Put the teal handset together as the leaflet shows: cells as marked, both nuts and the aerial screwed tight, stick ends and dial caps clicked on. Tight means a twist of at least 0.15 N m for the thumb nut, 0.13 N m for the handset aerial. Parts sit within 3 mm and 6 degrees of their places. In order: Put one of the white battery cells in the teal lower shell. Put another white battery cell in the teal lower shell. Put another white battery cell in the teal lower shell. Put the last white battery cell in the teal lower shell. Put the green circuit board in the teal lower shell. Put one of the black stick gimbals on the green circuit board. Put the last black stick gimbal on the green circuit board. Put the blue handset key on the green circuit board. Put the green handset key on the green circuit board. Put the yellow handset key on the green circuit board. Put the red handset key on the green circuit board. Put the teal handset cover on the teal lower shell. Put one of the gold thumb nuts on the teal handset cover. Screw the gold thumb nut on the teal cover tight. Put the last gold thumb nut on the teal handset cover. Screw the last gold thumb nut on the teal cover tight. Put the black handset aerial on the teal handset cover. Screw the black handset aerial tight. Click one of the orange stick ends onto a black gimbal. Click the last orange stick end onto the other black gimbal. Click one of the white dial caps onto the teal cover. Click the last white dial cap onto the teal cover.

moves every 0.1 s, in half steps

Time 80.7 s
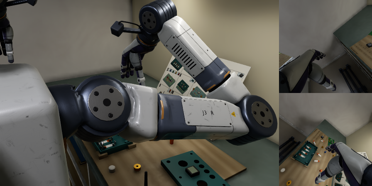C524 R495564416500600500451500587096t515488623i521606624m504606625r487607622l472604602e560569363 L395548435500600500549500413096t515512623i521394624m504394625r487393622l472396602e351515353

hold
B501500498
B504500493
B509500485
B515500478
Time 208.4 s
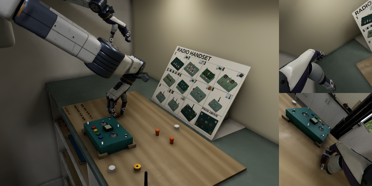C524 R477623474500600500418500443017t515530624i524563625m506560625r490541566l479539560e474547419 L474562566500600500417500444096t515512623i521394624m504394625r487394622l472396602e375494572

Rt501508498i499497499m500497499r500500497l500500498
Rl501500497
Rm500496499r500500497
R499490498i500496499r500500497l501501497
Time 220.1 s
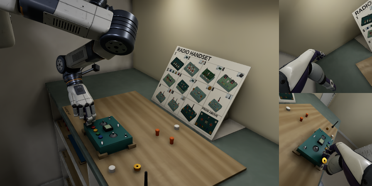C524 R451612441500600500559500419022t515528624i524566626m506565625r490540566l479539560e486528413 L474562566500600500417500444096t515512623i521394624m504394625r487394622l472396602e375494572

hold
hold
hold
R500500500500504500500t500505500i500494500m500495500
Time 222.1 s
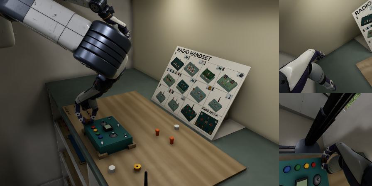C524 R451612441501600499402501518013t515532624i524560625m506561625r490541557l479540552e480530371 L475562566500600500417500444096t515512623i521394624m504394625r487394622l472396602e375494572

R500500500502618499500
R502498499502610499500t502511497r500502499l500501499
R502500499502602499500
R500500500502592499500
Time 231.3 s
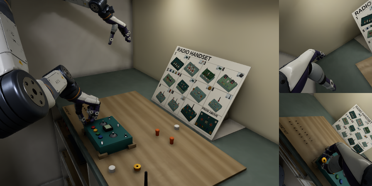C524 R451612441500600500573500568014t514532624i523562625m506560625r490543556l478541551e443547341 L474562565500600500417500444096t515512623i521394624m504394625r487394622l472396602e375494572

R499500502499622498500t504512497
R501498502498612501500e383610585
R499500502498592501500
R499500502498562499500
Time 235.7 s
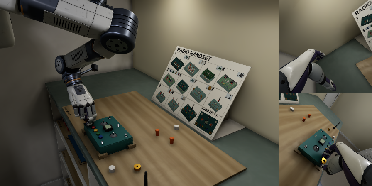C524 R451612441500600500562500421023t515528625i523565625m507565625r490541566l478539560e487527413 L474562566500600500417500444096t515512623i521394624m504394625r487394622l472396602e375494572

hold
hold
R500500500500506500500t500506500i500496500m500495500
R500500500500512500500
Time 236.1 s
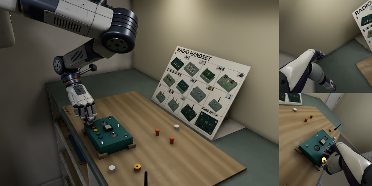C524 R451612441500600500562500422019t515530625i524563625m507563626r490541566l478539560e487527414 L474562566500600500417500444096t515512623i521394624m504394625r487394622l472396602e375494572

R500502500500522500500t500506500i500496500m500494500
R500502500500536500500t501501499i500495500m500494500
R500502500500564500500t501506499i500499500m499498499
R500502500500590500500t502510497i499498499m499497498r500500498l501500498
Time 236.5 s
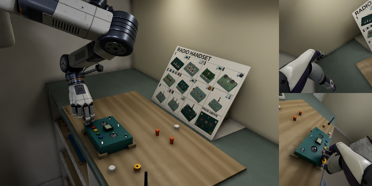C524 R451612441500600500536500407016t514530625i524561626m506560626r490541566l478539560e486528412 L474562566500600500417500444096t515512623i521394624m504394625r487394622l472396602e375494572

R500502500502608499500t502515496i499497498m499495497r500500497
R502500499500614500500i499495498l501500497e500510442
R501500498501618502500r500500497
R502500499501620502500r500500497l501500498
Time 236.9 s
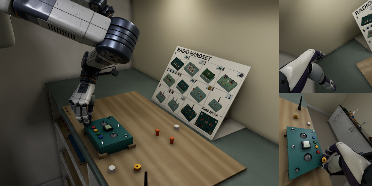C524 R451612442500600500472500404014t514532624i524562625m506560625r490541563l479539557e486531402 L474562566500600500417500444096t515512623i521394624m504394625r487394622l472396602e375494572

R501500498500620500500l500500498
R499500498500620500500r500500497l500500498e491496411
R499500498500620500500
R499500498502618499500r500501497l500501498
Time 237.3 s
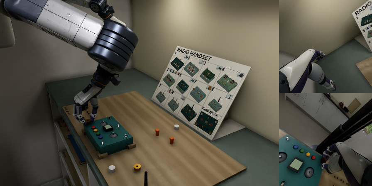C524 R451612441500600499412500452014t514532624i524562625m506560625r490540559l479539554e484531385 L475562566500600500417500444096t515512623i521394624m504394625r487394622l472396602e375494572

R499500498502618499500
R499498498502620499500
R499500498500620500500r500501498l500501498e467474399
R499500498500618500500
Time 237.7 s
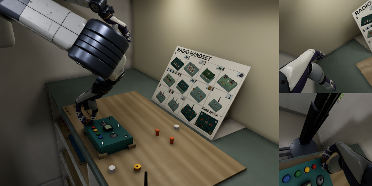C524 R451613441500600499407501536014t514532624i524562625m506560625r490542557l478541552e479529366 L475562566500600500417500444096t515512623i521394624m504394625r487394622l472396602e375494572

R498500501502612499500
R498500501502602499500
R498500499502594499500
R498500501502586499500e459500445
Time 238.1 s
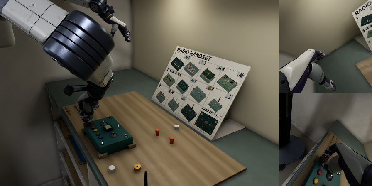C524 R451613441500600499449501586014t514532624i524562625m506560625r490542556l478541551e473524353 L474562566500600500417500444096t515512623i521394624m504394625r487394622l472396602e375494572

R496498501502578499500e447520446
R496498501502576499500
R496500501502576499500e441536459
R496500501502576499500
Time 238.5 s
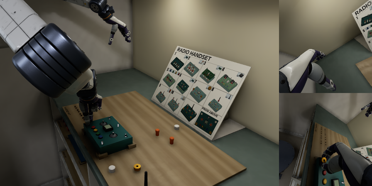C524 R451613441499600499497501600014t514532624i524562625m506560625r490542556l478541551e463529344 L475562566500600500417500444096t515512623i521394624m504394625r487394622l472396602e375494572

R496500501499582498500
R496500501499596498500
R497500503499612498500
R497498503501620498500
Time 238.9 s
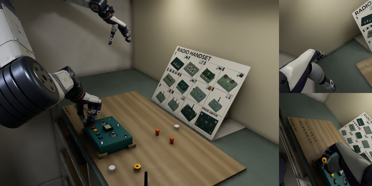C524 R451613441499600500549501587014t513532624i524562625m506560625r490542556l478541551e449541340 L475562566500600500417500444096t515512623i521394624m504394625r487394622l472396602e375494572

R499498502499620498500
R499500504499620498500e373624565
R499500504498612499500
R499498504498592499500
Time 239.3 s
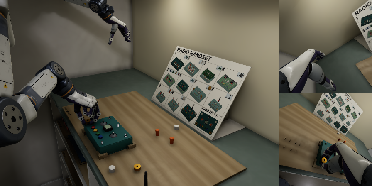C524 R451613441499600501598501521014t513532624i524561625m506560625r490542556l478541551e426563350 L474562566500600500417500444096t515512623i521394624m504394625r487394622l472396602e375494572

R499498502498566499500
R501498502498534499500
hold
R501498502500502500500
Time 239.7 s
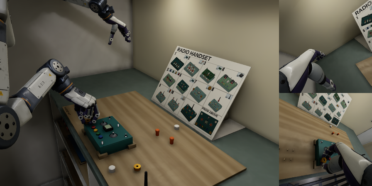C524 R451612441500600500600500499014t514532624i524562625m506560625r490542556l478541551e417570358 L474562566500600500417500444096t515512623i521394624m504394625r487394622l472396602e375494572

hold
hold
R499500502499496498500t503510497r499501500
R501500504499492498500t501504499i500498499m500498499r500501500
R501500502499484498500t500499500i500501500m500501500r500499500
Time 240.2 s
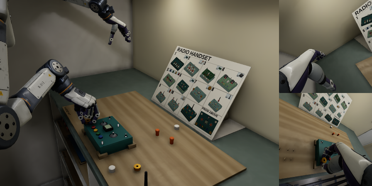C524 R451612441500600500600500502015t513531625i524562625m506560625r490543556l478541551e417570358 L474562566500600500417500444096t515512623i521394624m504394625r487394622l472396602e375494572

R501500502500474500500t500497500i500503500m500503500r500499500e531480477
R501500502500452500500t500497500i500504500m500504500
R501500502500430500500
R500500500500406500500t500498500i500501500m500503500r500500501l500499501
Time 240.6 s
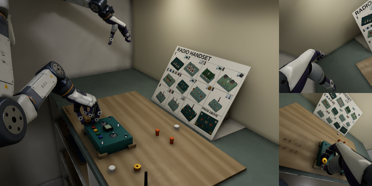C524 R451612442501600500593499536022t513528625i524566625m506564626r490542556l478541551e426563350 L474562566500600500417500444096t515512623i521394624m504394625r487394622l472396602e375494572

R499500498501388502500t501499500r500498503l501498503e622386432
R501500498501380502500r500499506l501499505
R501498498501380502500t501500500r500499504l500499504
R501498498501388502500r500500503l500500502
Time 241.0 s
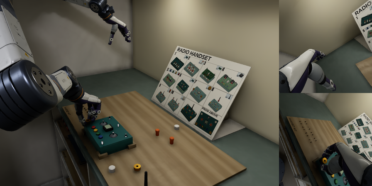C524 R451613442501600499550501587023t514528625i524565625m506566626r490540561l479539556e448543341 L475562565500600500417500444096t515512623i521394624m504394625r487394622l472396602e375494572

R502498499501400502500r500500502l500500502
R502500499501410502500t501500500r500500502
R502498499502416501500r500500502
R504498499502422501500r500500502l500500502
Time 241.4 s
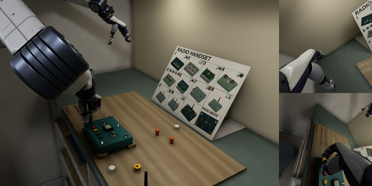C524 R451612441501600499484501599023t515528625i524565625m506566626r490540564l478539558e462530344 L474562566500600500417500444096t515512623i521394624m504394625r487394622l472396602e375494572

R502500501501424502500r500500502e553472541
R502500501500420500500r500500502
R501500502500416500500l501500501
R499498502501408502500
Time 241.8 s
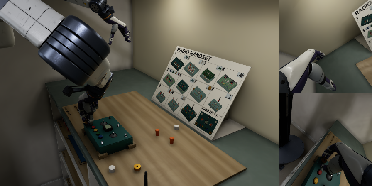C524 R451613441501600500437501578023t515528625i524565625m506566626r490540566l479539559e471526351 L475562566500600500417500444096t515512623i521394624m504394625r487394622l472396602e375494572

R498500501499394502500
R498500501499384502500
R500500500498378501500
R501500502498378501500e538524604
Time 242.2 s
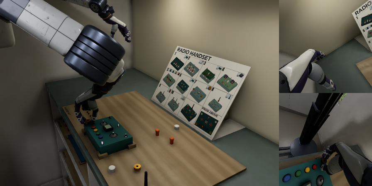C524 R451613441500600500403500524023t515528625i524565625m506566626r490540566l479539560e477532365 L475562566500600500417500444096t515512623i521394624m504394625r487394622l472396602e375494572

R501500502498374501500
R501500502498376501500
R500500500498376501500
R500500500499376498500e521496604
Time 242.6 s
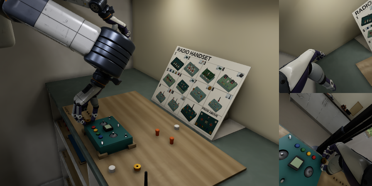C524 R451612441499600500421499438023t515528625i524565625m506566626r490540566l479539560e482535384 L474562566500600500417500444096t515512623i521394624m504394625r487394622l472396602e375494572

R500500500499376498500
R500500500499376498500
R500502500499378498500e508492579
R501500502499378498500e512470586
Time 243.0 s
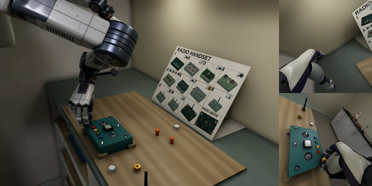C524 R451613441499600500480500402023t515528625i524565625m506566626r490540566l479539560e485533401 L474562566500600500417500444096t515512623i521394624m504394625r487394622l472396602e375494572

R502500501499378498500e513460584
R501498502499386498500
R500500500499408498500
R500498500499436498500
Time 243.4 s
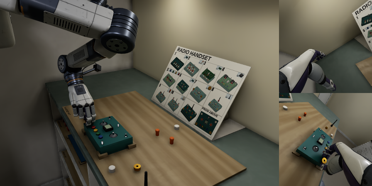C524 R451612442500600500556500417023t515528625i524565625m506566626r490540566l479539560e487527413 L474562566500600500417500444096t515512623i521394624m504394625r487394622l472396602e375494572

R500500500500468500500
R500500500
R500500500500500500500
hold
Rt500504500i500498501m501496500
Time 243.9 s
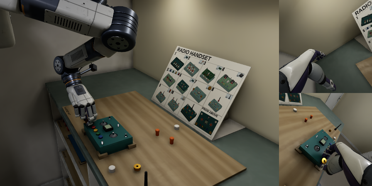C524 R451612441500600500563500422023t515528625i524565625m506566626r490540566l479539560e487526415 L475562566500600500417500444096t515512623i521394624m504394625r487394622l472396602e375494572

R498502501500502500500t500506500i500496501m501495500
R498502499500508500500i500495500m500494500
R499502498500520500500t500500499i500493500m500494500
R501502498500534500500t500502499i500497499m500498499
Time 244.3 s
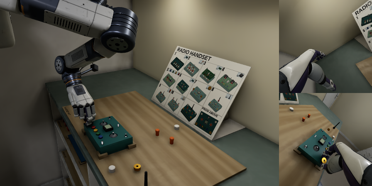C524 R451612441500600500559500419016t515530625i524561626m506561626r490540566l479539560e487527415 L474562566500600500417500444096t515512623i521394624m504394625r487394622l472396602e375494572

R500502500500558500500t500507498i499497499m500498498r500500499l500500499
R500500500500584500500t501513497i499497498m500497497r500500497l500500498
R500500500500604500500t502515496i499496498m499495497l500500497
R500500500500612500500i499495498m499494498r500500497
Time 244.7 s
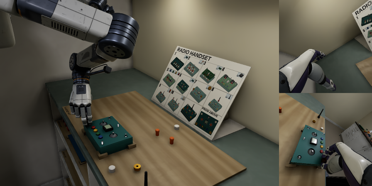C524 R451613441500600500504500400014t514532624i524560625m506561625r490540564l479539557e486530408 L474562566500600500417500444096t515512623i521394624m504394625r487394622l472396602e375494572

R500500500502618499500t503512497r500500497l501501498
R499500498502618499500i499494498r500500497l501501498
R499500498502618499500r500500497l501501498e496500418
R499500498501618502500r500500497l500500498
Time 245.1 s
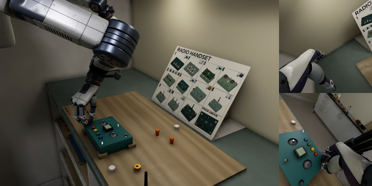C524 R451613441501600500433500426013t515532624i524560625m506560625r490540560l479540555e485532395 L475562566500600500417500444096t515512623i521394624m504394625r487394622l472396602e375494572

R500500500501618502500
R500500500502620499500r500501497l500500498
R500500500502618499500e477486396
R499500498502618499500
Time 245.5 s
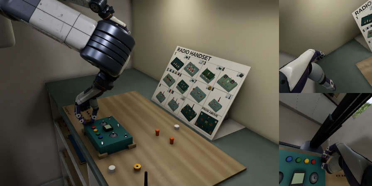C524 R451613441500600499400500495013t515533624i524560625m506560625r491541557l479540552e482531377 L475562566500600500417500444096t515512623i521394624m504394625r487394622l472396602e375494572

R500500500502618499500r499501499l500501499
R500500500502616499500
R500500500502612499500e466472416
R500500500502606499500r500502499l500501499
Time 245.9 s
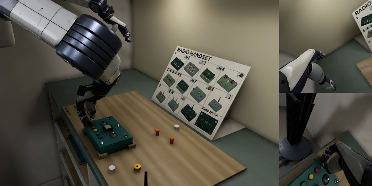C524 R451613441500600499424501565013t515533624i524561625m506560625r490541557l478541552e476526359 L474562566500600500417500444096t515512623i521394624m504394625r487394622l472396602e375494572

R498500501502596499500e464486438
R498500501502586499500e455504442
R498500501502580499500e445520447
R498500499502576499500
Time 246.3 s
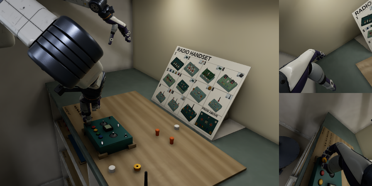C524 R451613441500600499471501596013t515533624i524561625m506560625r490543556l478542551e468526348 L475562566500600500417500444096t515512623i521394624m504394625r487394622l472396602e375494572

R498500499500578500500
R498500501500578500500
R497500503500584500500
R499500502500598500500
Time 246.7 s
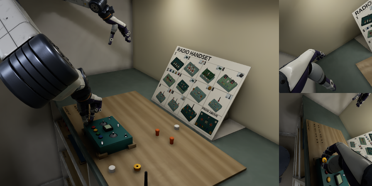C524 R451613441500600500522501597013t514533624i524560625m506560625r490543556l478542551e458532342 L475562566500600500417500444096t515512623i521394624m504394625r487394622l472396602e375494572

R499500502499614498500
R499500502499622498500
R501500502499622498500
R501500502499620498500
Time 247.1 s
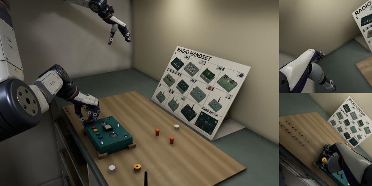C524 R451613441500600501584500554013t515533624i524560625m506560625r490543556l478542551e438551343 L474562566500600500417500444096t515512623i521394624m504394625r487394622l472396602e375494572

R501500502498612499500
R498500501498594499500t503512496i498493498
R498500501498566501500
R498500501498534501500
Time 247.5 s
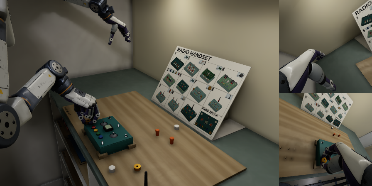C524 R451613441500600501600500502013t515533624i524561625m506560625r490543556l478542551e418568356 L474562566500600500417500444096t515512623i521394624m504394625r487394622l472396602e375494572

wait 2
R498500501500500500500
hold
Rt502510497i498494498m501496498
R498500501500498500500t501504499i499497499m500498499
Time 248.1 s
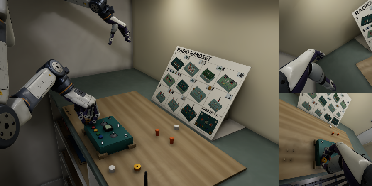C524 R451613441500600500600500499013t515533624i524561625m506561625r490543556l478542551e417570358 L474562566500600500417500444096t515512623i521394624m504394625r487394622l472396602e375494572

R500500500500494500500t500499500i500501500m500501500
R500500500500486500500t500497500i500503500m499502500
R500500500500476500500t500496500i500504500m500504500
R500500500500456500500m500503500e549466459
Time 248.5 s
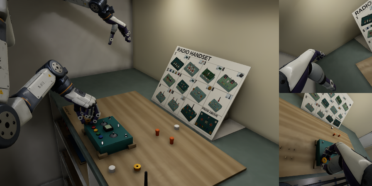C524 R451613441501600500600499507019t515530624i524564625m505563625r490543556l478542551e419568356 L474562566500600500417500444096t515512623i521394624m504394625r487394622l472396602e375494572

R500500500501434502500t500499500
R502500499501410502500
R500500500501390502500m500501500r500499502l500500502e620390433
R502500499500380500500r500498506l501498505
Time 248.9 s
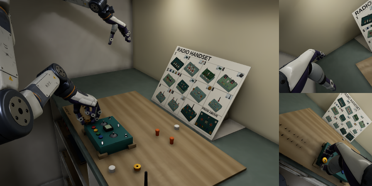C524 R451613441500600499581500558022t515529624i524566626m506565625r490543556l478542551e436554344 L474562566500600500417500444096t515512623i521394624m504394625r487394622l472396602e375494572

R502500499500378500500t500499500m501501500r500499504l501497506
R502498499501386502500r500499502
R502498499502396501500r500498503l500500502
R502498499503408503500r500498504l500500502
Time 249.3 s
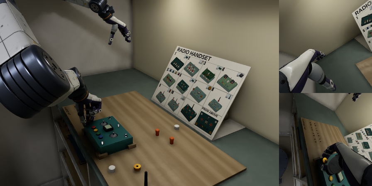C524 R451613441501600499520501598023t515528624i524566626m506566625r490541561l479539557e456535341 L475562566500600500417500444096t515512623i521394624m504394625r487394622l472396602e375494572

R502498499502416501500
R504498501501422502500r500500502
R504498501501422502500l500500501
R502500501501418502500r500501501e548484547
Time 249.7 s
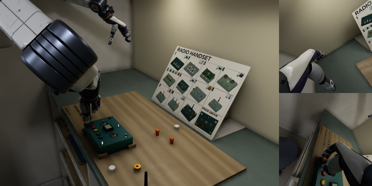C524 R451613441500600499467501595023t515528624i524566626m507566625r490539565l478539559e467527347 L474562566500600500417500444096t515512623i521394624m504394625r487394622l472396602e375494572

R501500502501414502500r500501501
R499498504501408502500
R499498502501398502500
R499498502500388500500
